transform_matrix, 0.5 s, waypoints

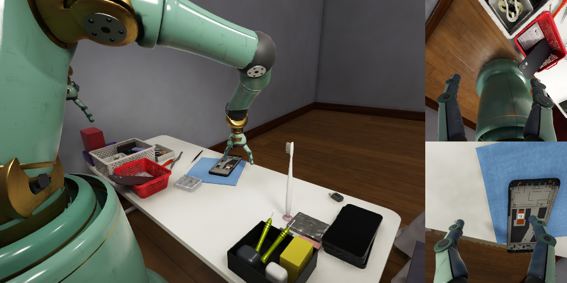R 422 -379 45, 0 0 -100, 42 91 0, 82, tips 0 -46 96, 0 46 97. L 354 82 232, 0 0 -100, 0 -100 0, 83, tips 0 50 96, 0 -49 97. Camera -278 -316 383, 93 2 -35, 0 -100 -6
right matrix: -0.909 0.417 0.002 0.422 0.417 0.909 -0.001 -0.379 -0.002 0.000 -1.000 0.045; gripper: 0.082; thumb: 0.000 -0.046 0.096; index: 0.000 0.046 0.097
left matrix: 1.000 -0.001 -0.005 0.354 -0.001 -1.000 0.002 0.082 -0.005 -0.002 -1.000 0.232; gripper: 0.083; thumb: 0.000 0.050 0.096; index: 0.000 -0.049 0.097

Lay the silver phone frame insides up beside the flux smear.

right matrix: -0.905 0.425 0.000 0.478 0.425 0.905 0.000 -0.344 0.000 0.000 -1.000 0.041; thumb: 0.000 -0.047 0.096; index: 0.000 0.047 0.097
